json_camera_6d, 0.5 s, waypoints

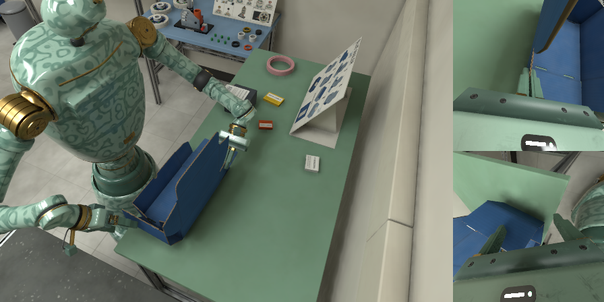R -318 231 905, 58 37 73, -82 26 52, 98. L -5 53 1096, -33 94 7, -91 -34 24, 2. Base. Camera 1726, -1 -62 -78
{"right": {"position": [-0.318, 0.231, 0.905], "rotation": [-0.001, 0.894, -0.447, -0.816, 0.258, 0.517], "gripper": 0.098}, "left": {"position": [-0.005, 0.053, 1.096], "rotation": [-0.251, -0.019, -0.968, -0.909, -0.339, 0.242], "gripper": 0.002}, "base": [0.000, 0.000, 0.000]}

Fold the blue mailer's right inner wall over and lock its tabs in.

{"right": {"position": [-0.317, 0.216, 0.922], "rotation": [-0.027, 0.946, -0.324, -0.808, 0.170, 0.564], "gripper": 0.098}, "left": {"position": [-0.006, 0.054, 1.097], "rotation": [-0.252, -0.018, -0.968, -0.908, -0.341, 0.243], "gripper": 0.000}, "base": [0.000, 0.000, 0.000]}
